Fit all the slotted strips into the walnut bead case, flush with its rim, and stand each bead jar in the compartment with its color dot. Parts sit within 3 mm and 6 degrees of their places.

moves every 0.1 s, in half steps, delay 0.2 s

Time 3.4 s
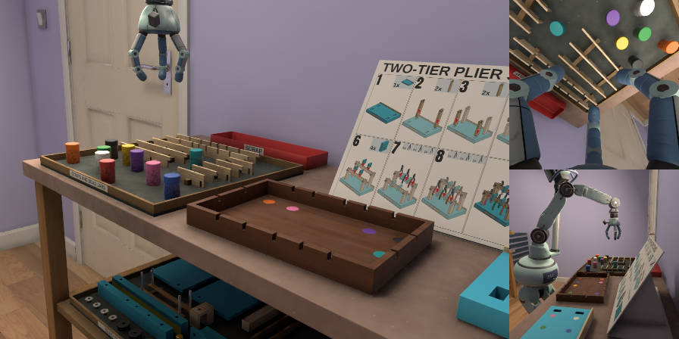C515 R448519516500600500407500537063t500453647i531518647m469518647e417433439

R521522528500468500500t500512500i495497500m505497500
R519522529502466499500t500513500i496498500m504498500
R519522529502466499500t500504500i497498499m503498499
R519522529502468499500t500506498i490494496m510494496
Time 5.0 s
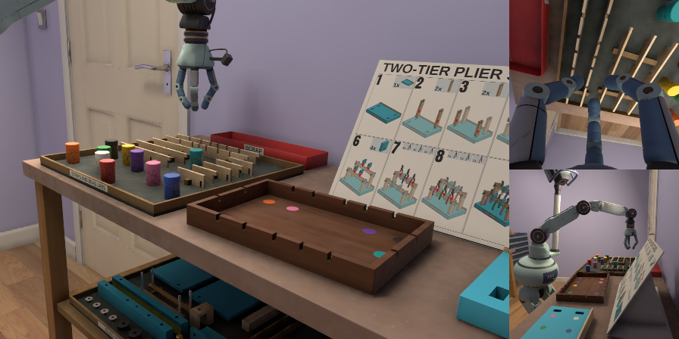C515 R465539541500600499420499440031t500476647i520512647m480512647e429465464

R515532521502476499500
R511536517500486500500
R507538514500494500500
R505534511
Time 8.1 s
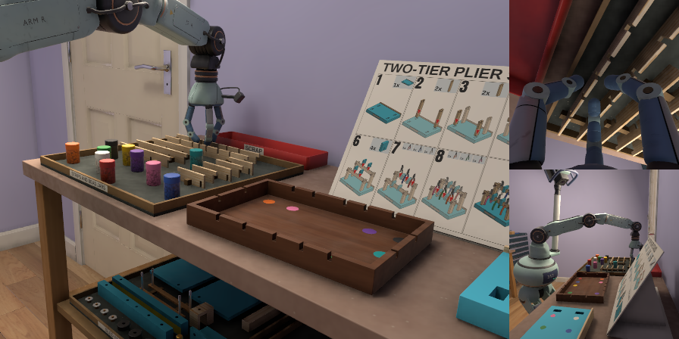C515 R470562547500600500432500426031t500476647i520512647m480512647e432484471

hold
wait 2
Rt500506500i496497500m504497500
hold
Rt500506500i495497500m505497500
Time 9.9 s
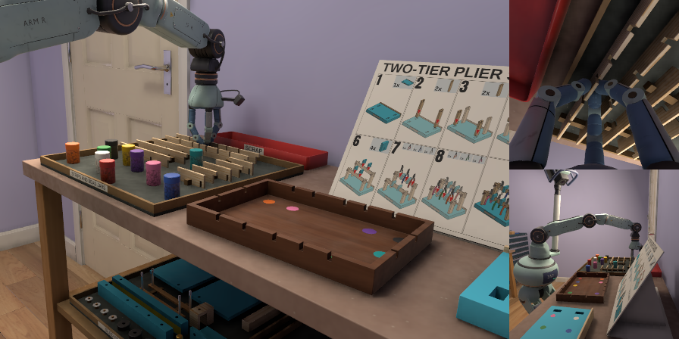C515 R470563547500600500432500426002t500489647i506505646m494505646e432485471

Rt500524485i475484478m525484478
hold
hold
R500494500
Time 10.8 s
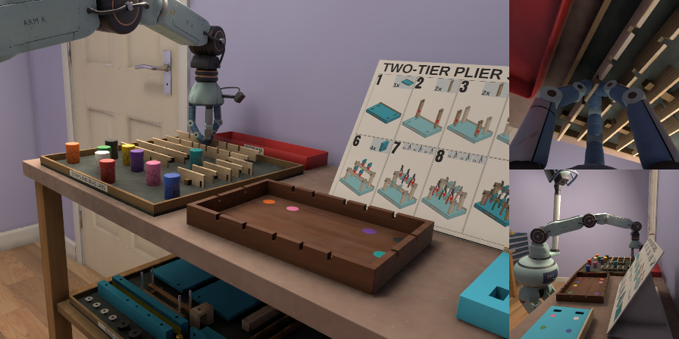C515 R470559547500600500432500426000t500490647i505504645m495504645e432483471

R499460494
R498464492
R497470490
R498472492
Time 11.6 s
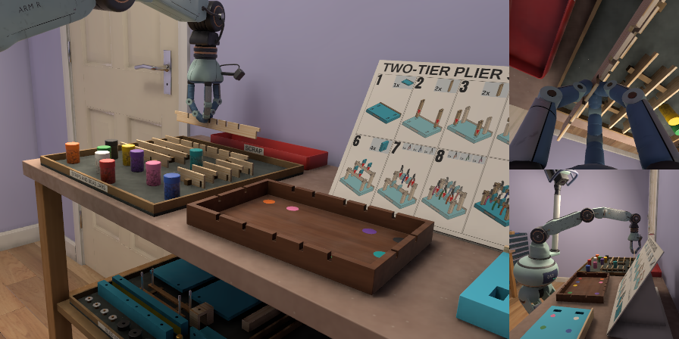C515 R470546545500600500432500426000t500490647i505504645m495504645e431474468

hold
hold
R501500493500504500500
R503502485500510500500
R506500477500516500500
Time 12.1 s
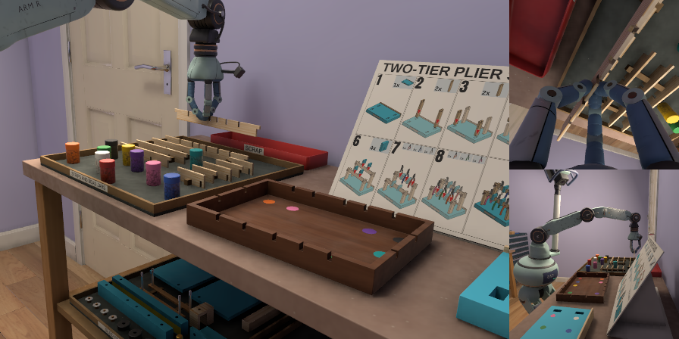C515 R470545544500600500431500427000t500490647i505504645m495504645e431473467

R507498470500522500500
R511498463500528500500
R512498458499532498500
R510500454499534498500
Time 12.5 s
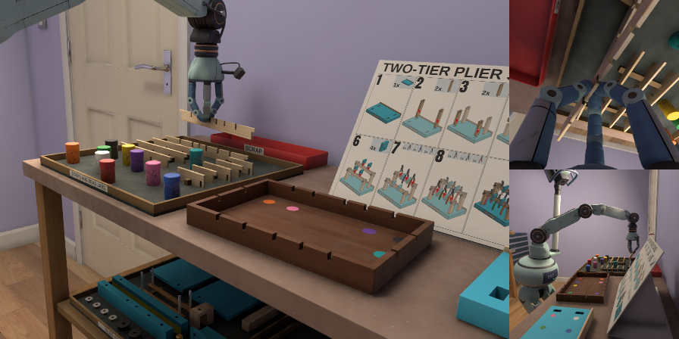C515 R471545538500600500421500439000t500490647i505504645m495504645e432465463

R510500454500534500500
R512500453500534500500
R512498453500534500500
R512498453500534500500
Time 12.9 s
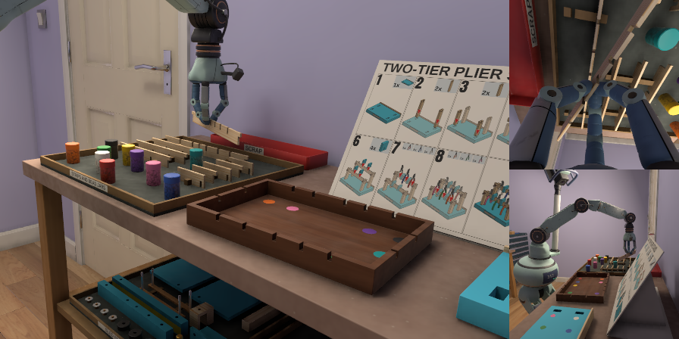C515 R474545528500600500408500462000t500490647i505504645m495504645e432456456

R512498453500534500500
R512498453499534498500
R512498453497534499500
R511500456498532501500
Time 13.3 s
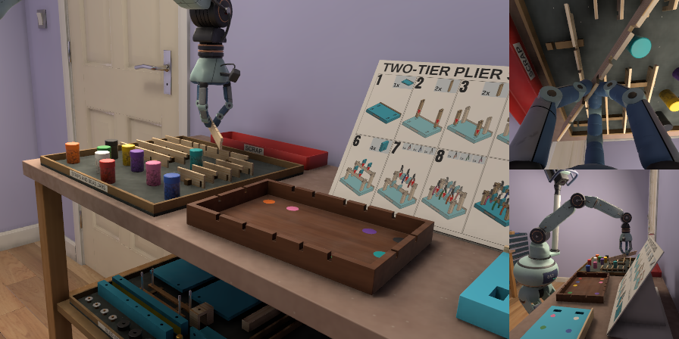C515 R476545517501600500401501487000t500490647i505504645m495504645e433449449

R511500456500532500500
R512500453500534500500
R513498455500534500500
R513498455498534501500
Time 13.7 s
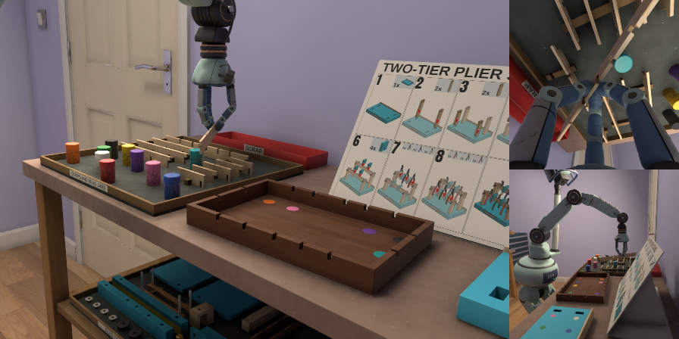C515 R479545507501600500401501513000t500490647i505504645m495504645e433444444

R510498454498532501500
R512498453499534498500
R512498453499534498500
R512500453498532501500
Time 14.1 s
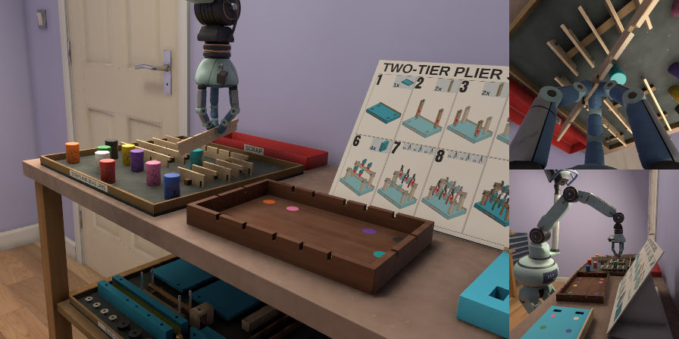C515 R482545497501600500408501538000t500490647i505504645m495504645e433440438

R512500453498534501500
R513498455500534500500
R513498455500534500500
R512498453497534499500
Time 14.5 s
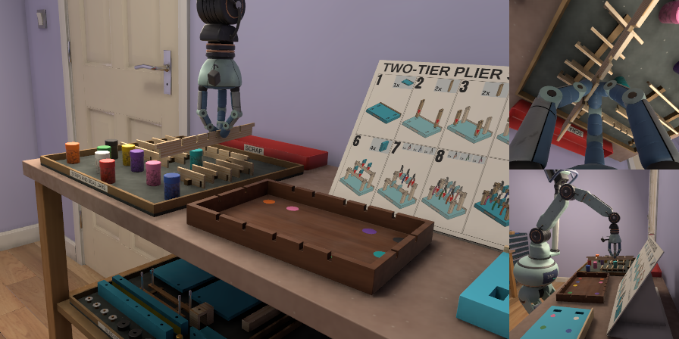C515 R484544487501600499420501560000t500490647i505504645m495504645e433437433

R512498453497534499500
R512500453498532501500
R513498455500534500500
R518498455500534500500
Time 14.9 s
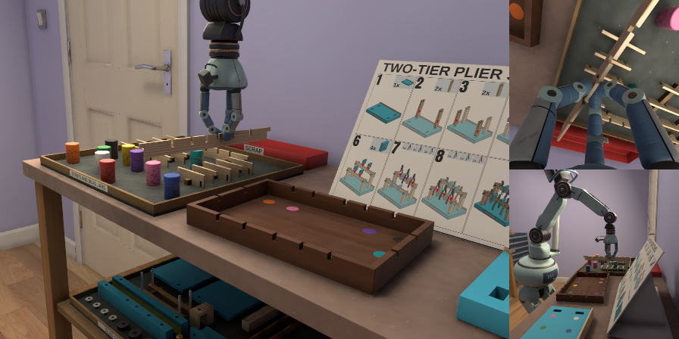C515 R487544477500600498438502579000t500490647i505504645m495504645e433434428

R521500453498534501500
R529502452498534501500
R537502450499532498500
R542502450499534498500
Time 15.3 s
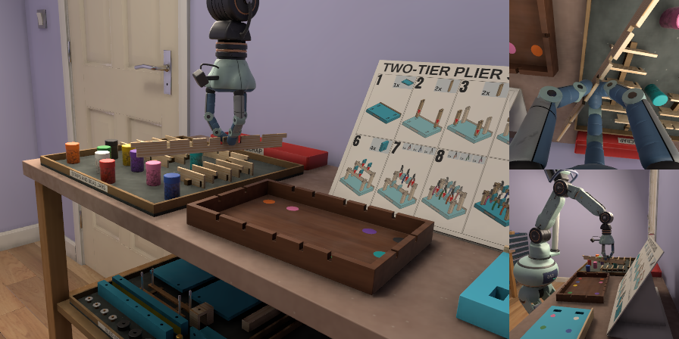C515 R491544466500600498461502592000t500490647i505504645m495504645e434433424

R541502452498534501500
R544502453498534501500
R542500454499532498500
R542502454499534498500
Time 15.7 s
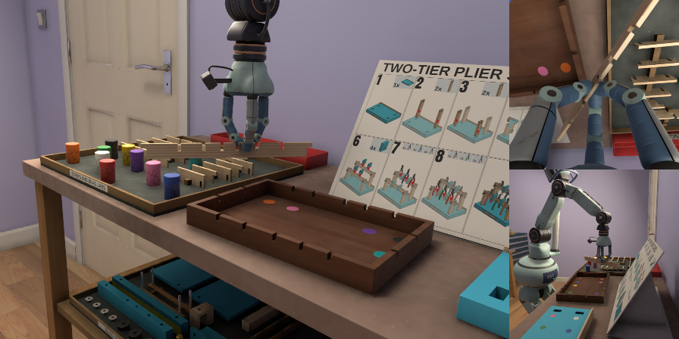C515 R501545455499600498486502599000t500490647i505504645m495504645e438434420

R543502456500534500500
R544502455498534501500
R544502451497534499500
R543502451499534498500
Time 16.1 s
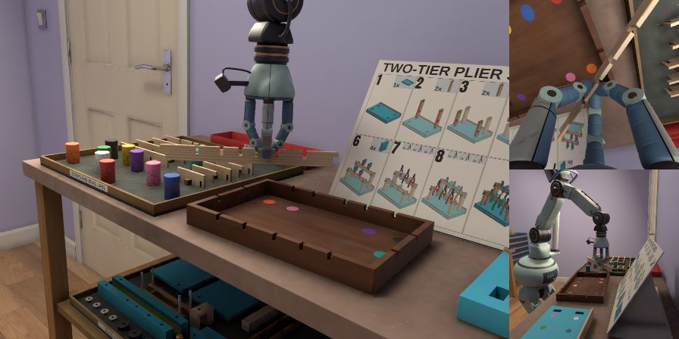C515 R510545445498600497512503599000t500490647i505504645m495504645e443437417

R542500454500534500500
R544500453500532500500
R544502451499532498500
R544504449497534499500
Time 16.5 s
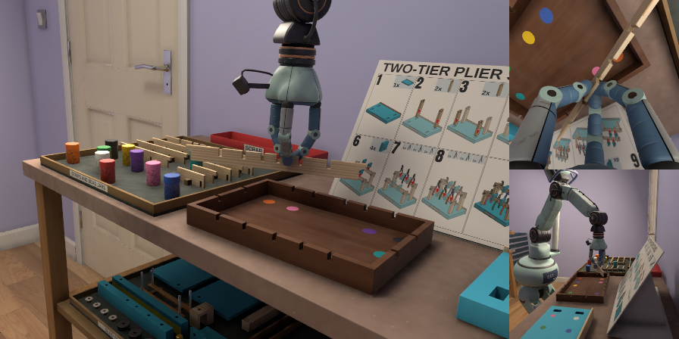C515 R520545435498600498537503593000t500490647i505504645m495504645e448440413

R543504451500532500500
R541512457500528500500
R539520462500520500500
R531528469500512500500
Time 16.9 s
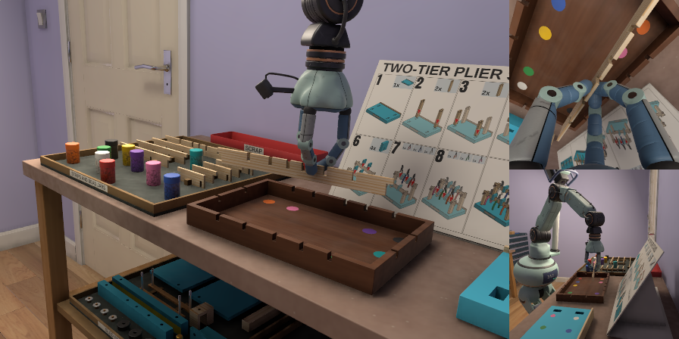C515 R529546424497600498558503582000t500490647i505504645m495504645e455444410

R523530475499506498500
R516526483
R512520487499502498500
R507512492
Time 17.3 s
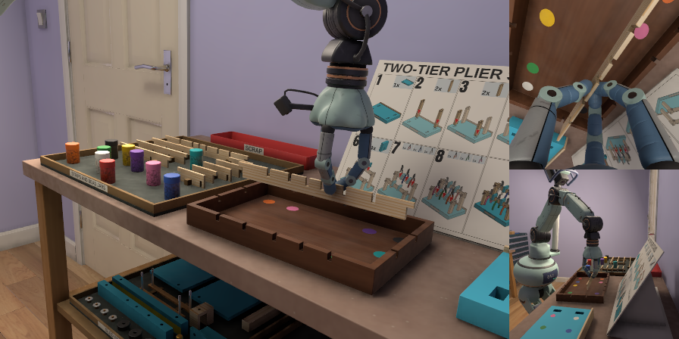C515 R534552418497600498563503578000t500490647i505504645m495504645e460450408

R503504496500500500500
hold
hold
R498500501
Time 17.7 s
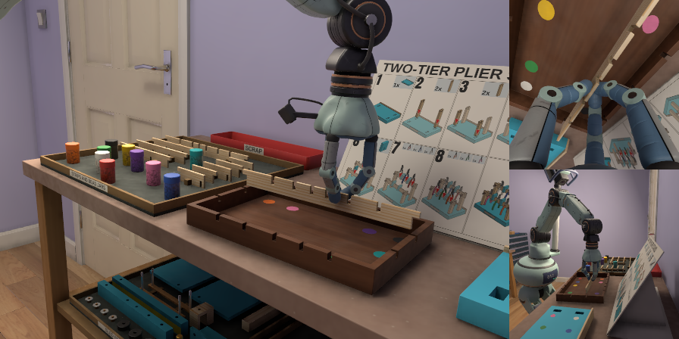C515 R535554417497600498563503578000t500490647i505504645m495504645e461451407

R498504501501500502500
R498506501
R498504501
R498504501
R500504500
R500504500
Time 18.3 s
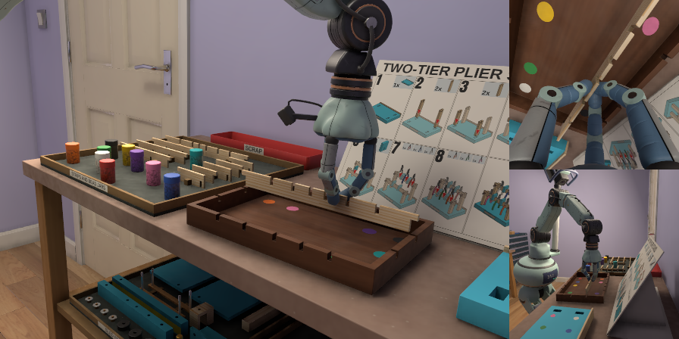C515 R535555417497600498563504578000t500490647i505504645m495504645e461451407

R500506500
R500508500
R500508500
R500508500
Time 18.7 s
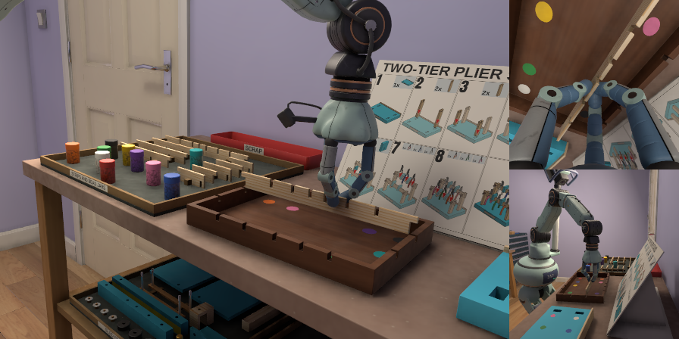C515 R535556417497600498563504578000t500490647i505504645m495504645e461452407

R499508498
R501508497
R502508499
R500506500
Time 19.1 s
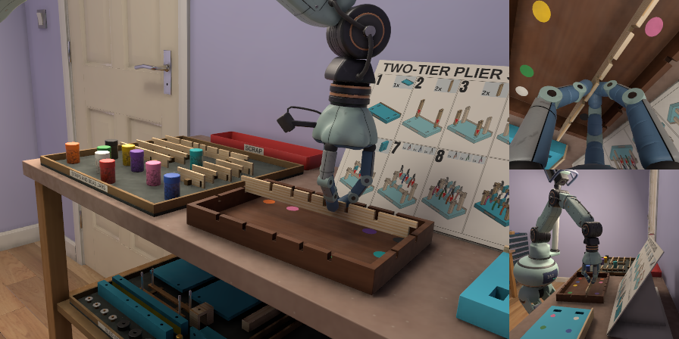C515 R535558417497600498563504578000t500490647i505504645m495504645e462453407

R498506501
hold
hold
hold
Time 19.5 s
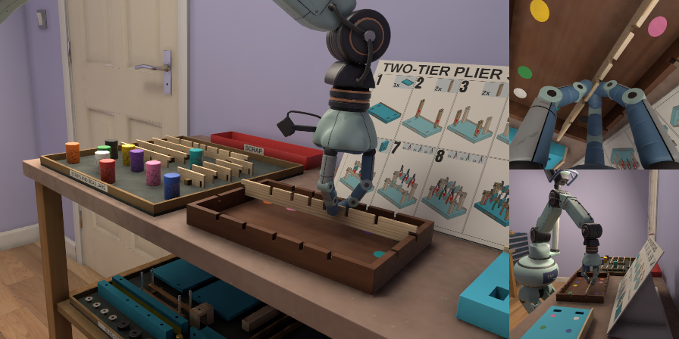C515 R535559417497600498563504578000t500490647i505504645m495504645e462453408

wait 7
R501502502
hold
R500504500
R500504500
R500504500
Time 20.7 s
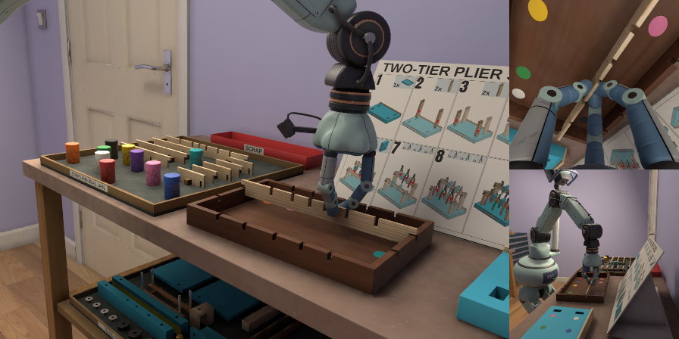C515 R535560417497600498563504578000t500490647i505504645m495504645e463453408

R500504500
R500504500
R500504500
R500504500
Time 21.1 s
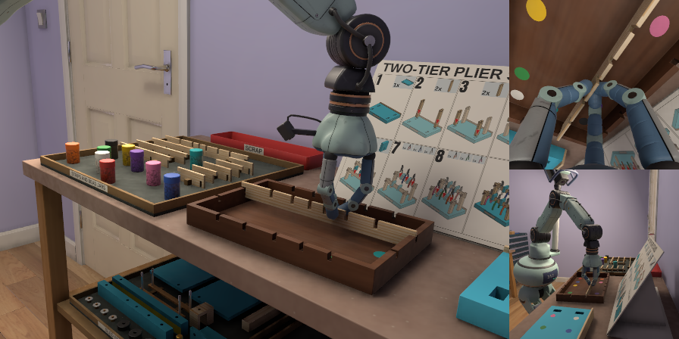C515 R535561417497600498563504578000t500490647i505504645m495504645e463454408

R498504501
R498504501
R500504500
R501504502
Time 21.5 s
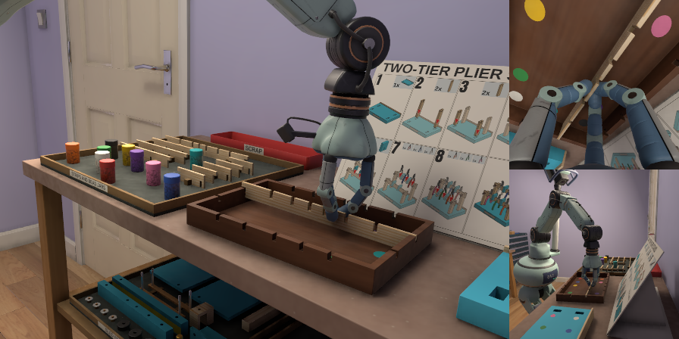C515 R535562417497600498563504578000t500490647i505504645m495504645e463454408

R501504502
R500506500
R500500500
hold
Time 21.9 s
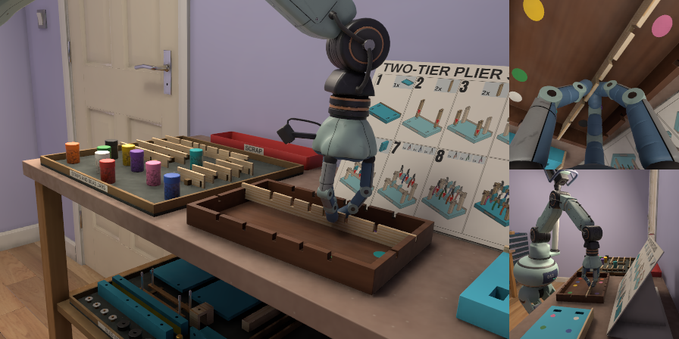C515 R535562417497600498563504578000t500490647i505504645m495504645e463455408

hold
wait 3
R500502500
R500504500
R500504500
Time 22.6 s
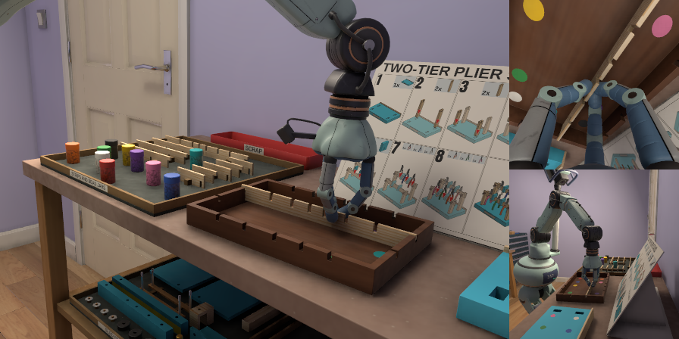C515 R535562417497600498563504578000t500489647i505504645m495504645e463454408

hold
R500502500
hold
R500502500
R501504502
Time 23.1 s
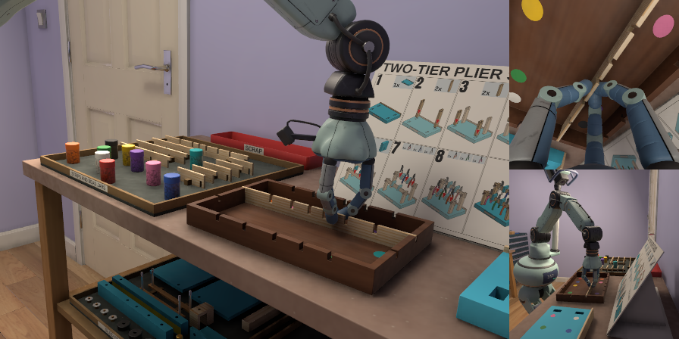C515 R535563417497600498563504578000t500489647i505504645m495504645e464455408

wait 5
R500500500
hold
hold
hold
Rt500522486i477485480m523485480
R503502501t500511492i488492490m512492490
Rt500496498i506502499m494502499
R500502500t500488500i514507502m485507502
Rt500488501
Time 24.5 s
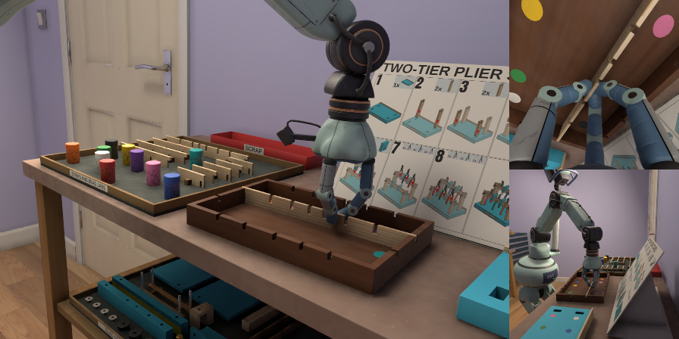C515 R535563417497600498563504578001t500488646i506504645m495504645e464455408

Ri510505502m490505502
Rt500498500
hold
hold
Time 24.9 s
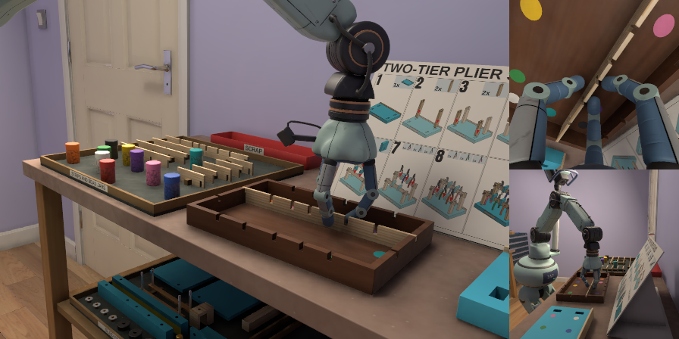C515 R535563417497600498563504578029t500476647i519511647m481511647e464455408

hold
R500498500
R500494500
R500490500
R502484499
R502476499
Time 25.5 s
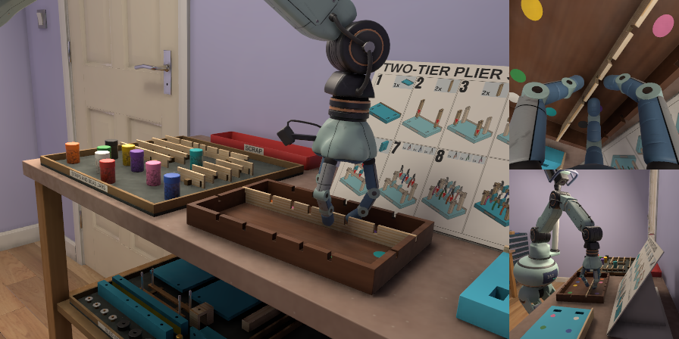C515 R535562417497600498563504578030t500477646i520511647m480511647e463454408

R500468500
R500470500
R500484500
R500496500
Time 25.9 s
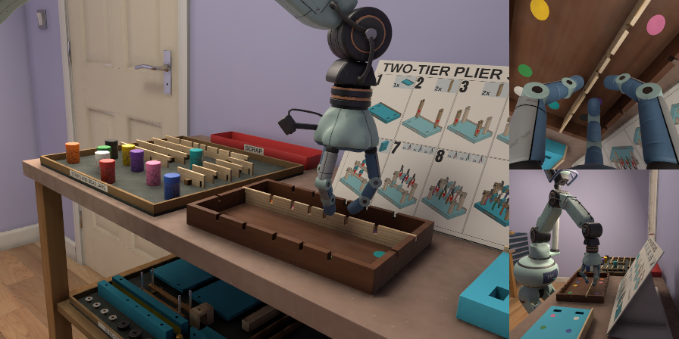C515 R535556417497600498563503578030t500477646i520511647m480511647e462452407

hold
hold
R494486510501500497500t500499500i501501500m499501500
R485470523503500496500
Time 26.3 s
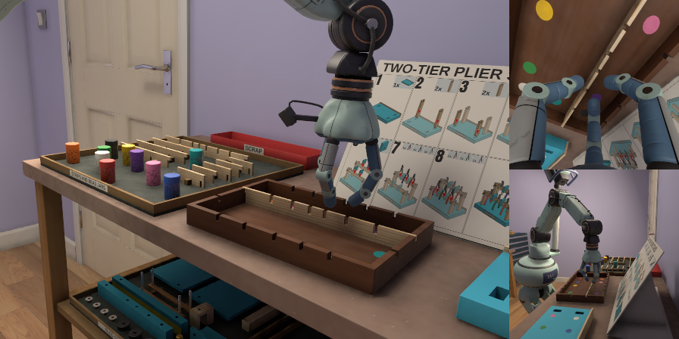C515 R535555417497600498563504578030t500477646i520511647m480511647e461452407

R473464545503500496500
R466468562503500496500
R463482573501502497500
R458492580
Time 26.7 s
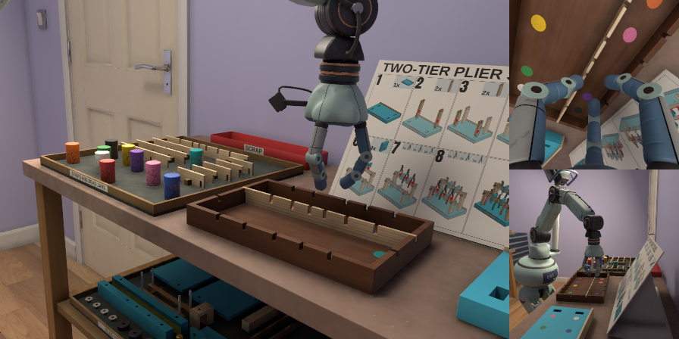C515 R530548426500600500563500578032t500476646i521512647m479512647e455445410

R458498580
R458498580
R454498582501502502500
R453500580
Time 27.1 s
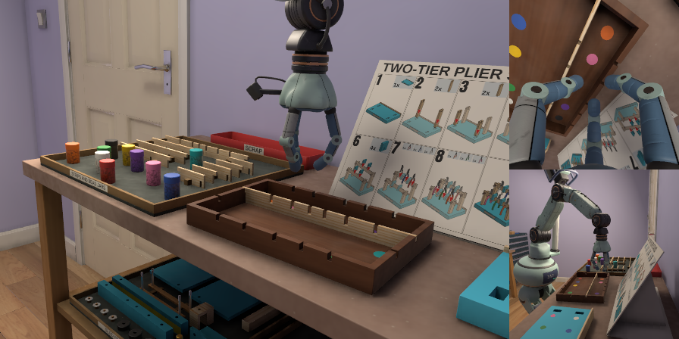C515 R521547444500600500564500577032t500476646i521512647m479512647e450442417

R456500581
R458500584
R458500584500502500500
R456500585
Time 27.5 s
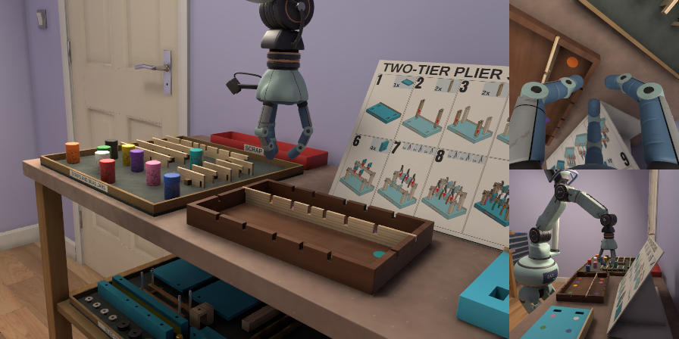C515 R511547462500600500565500576032t500476646i521512647m479512647e446442424

R457500583
R458500580503502501500
R458500582
R458502584
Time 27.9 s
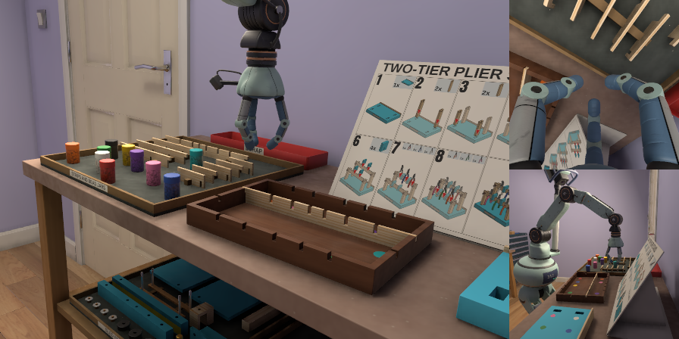C515 R502547481500600500566500575032t500476646i521512647m479512647e443444432

R458502584500502500500
R458502584
R456502581
R455500579
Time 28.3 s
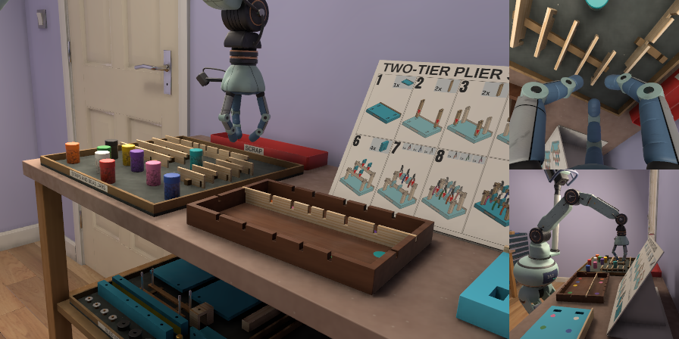C515 R493547499500600499567500575032t500476646i521512647m479512647e440448441

R456498581
R458500582500502500500
R462506580
R463516573
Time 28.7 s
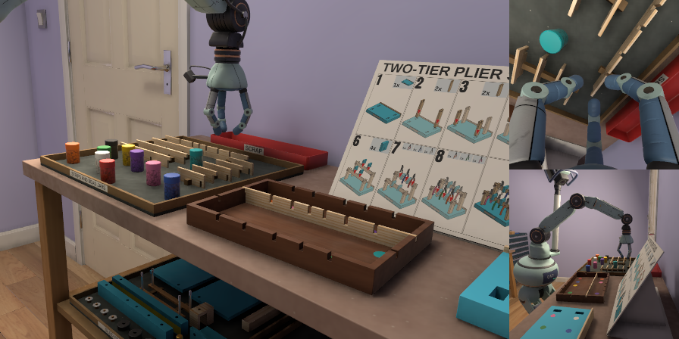C515 R483547517500600499567501574032t500476646i521512647m479512647e437454451

R473534552503500501500
R483550529
R493550513
R496540506
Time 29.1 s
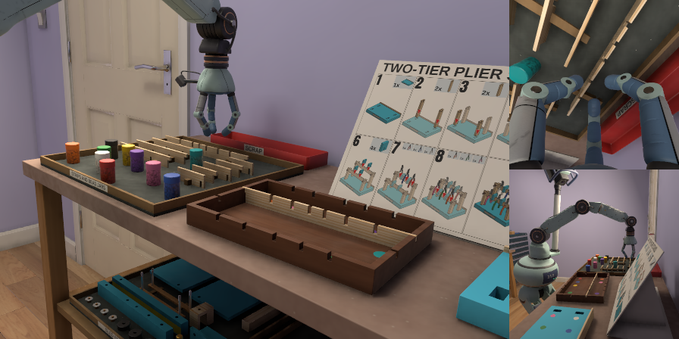C515 R477554529500600499567501574032t500476646i521512647m479512647e435463459

R498528501
R500518500
R500514500
R500512500
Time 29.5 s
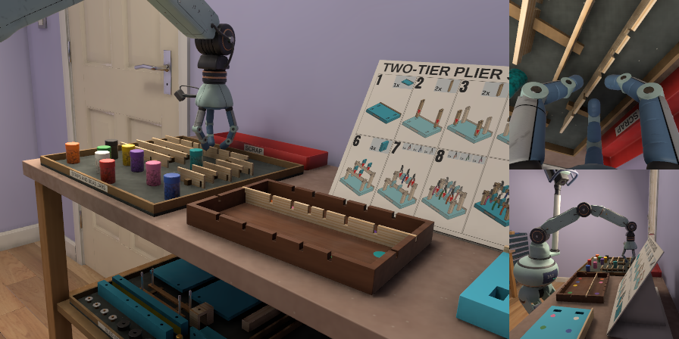C515 R477561530500600500567500574032t500476646i521512647m479512647e436466460

R500508500
R500506500
hold
hold
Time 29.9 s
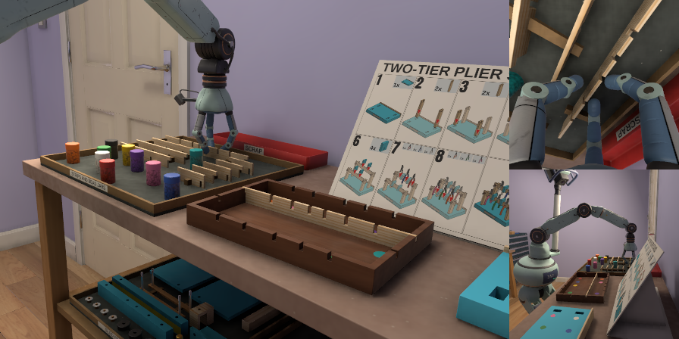C515 R477563530500600500567500574032t500476646i521512647m479512647e436467461

hold
R503500501t500505500i496497500m504497500
hold
R501500502t500505500i495497500m504498500
Rt500505500i495498500m505498500
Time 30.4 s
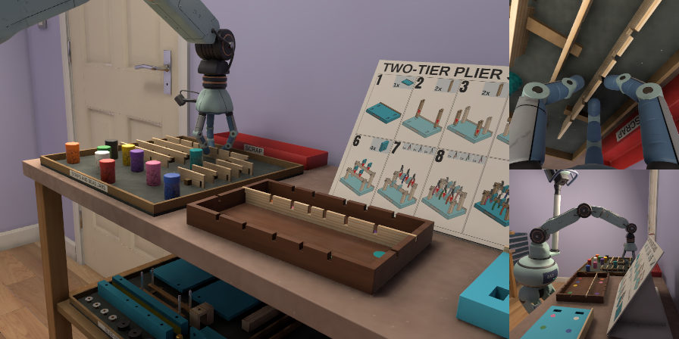C515 R477563530500600500567500574026t500479646i518510647m482510647e436467461

Rt500504500i495498500m505498500
Rt500505500i495497500m505497500
Rt500505500i495497500m505497500
Rt500505500i495497500m505497500
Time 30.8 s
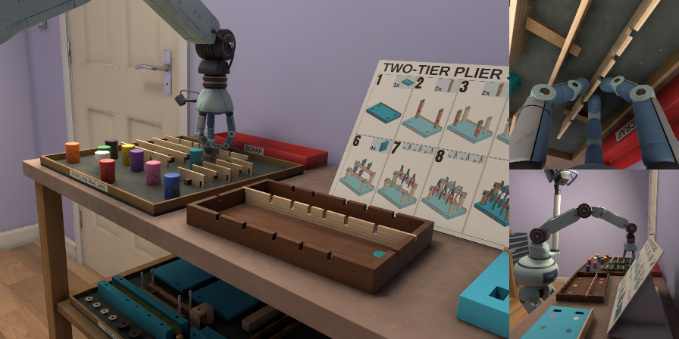C515 R477563530500600500567500574014t500485646i513508647m487508647e436467461

Rt500505500i495497500m505497500
Rt500499500i495496500m501499500
Ri494496499
Rt500510495i490493493m511493493
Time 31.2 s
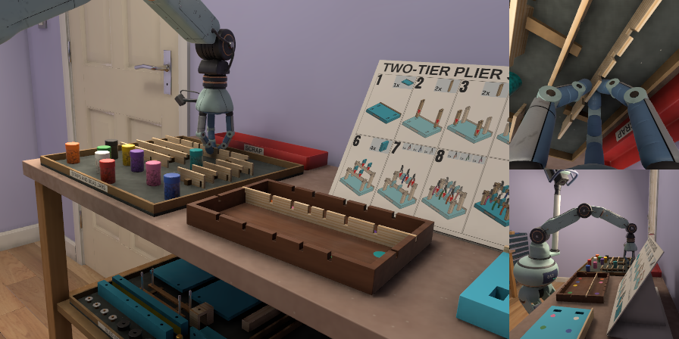C515 R477563530500600500567500574006t500487647i508506648m491506648e436467461

Rt500520490i480488484m521487485
Rt500526485i474484476m528484477
Rt500524486
hold
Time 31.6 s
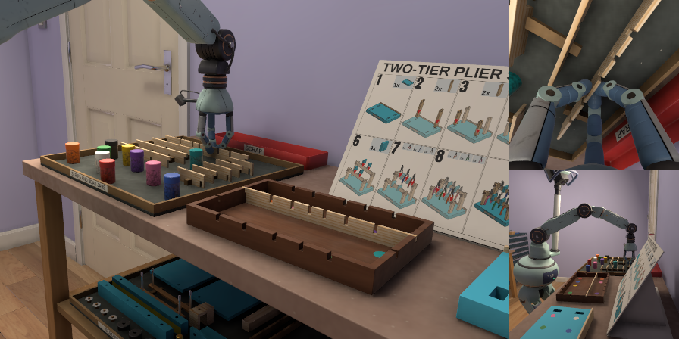C515 R477563530500600500567500574000t500489646i505504646m494505646e436467461

R500496500
R500490500
R500484500
R500480500
R500470500
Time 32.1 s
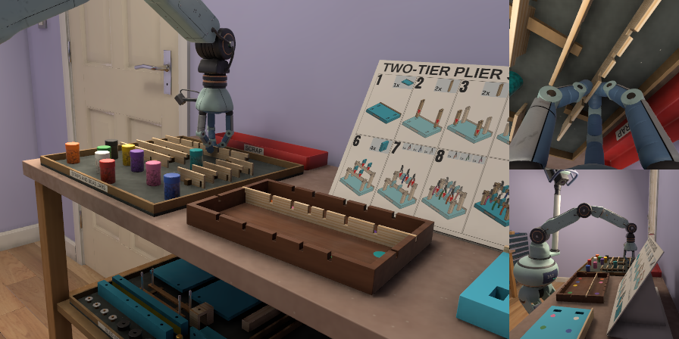C515 R477562530500600500567500574000t500490646i504505646m494505645e436466460

R500460496
R504450482
R511448468
R521458444
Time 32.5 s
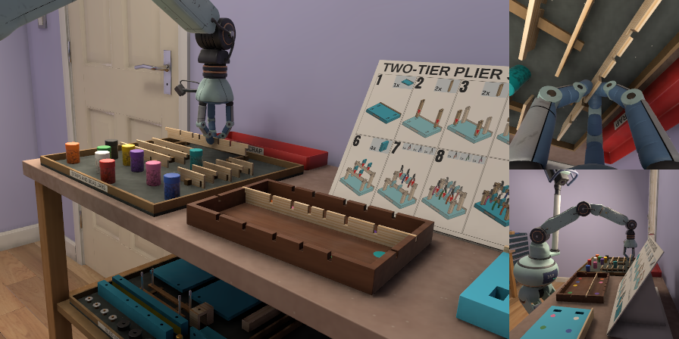C515 R477554529500600500567500574000t500490646i504505646m494505645e435461458

R531476424
R536488417
R534494417
R533498418498498501500
